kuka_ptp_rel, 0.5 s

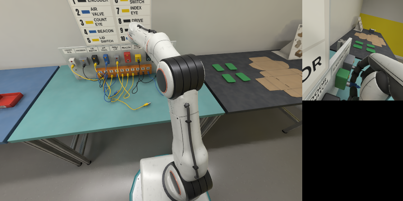R joints -13 26 73 -73 92 94, 757 -14 989, 38 -6 -92, -4 -100 5, 0, tips 21 52 153, 30 80 156, 9 64 89, -15 61 79, -31 59 72. Torso joints 343. Base. Head -8 49. Camera 18 146 1407, 65 -9 -75, -14 -99 0

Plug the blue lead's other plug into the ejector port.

PTP_REL {A1 -0.13, A2 -1.82, A3 2.52, A4 0.30, A5 -0.60, A6 0.72}
SET_base({forward 0.4, left 0.0, turn_left 0.01})
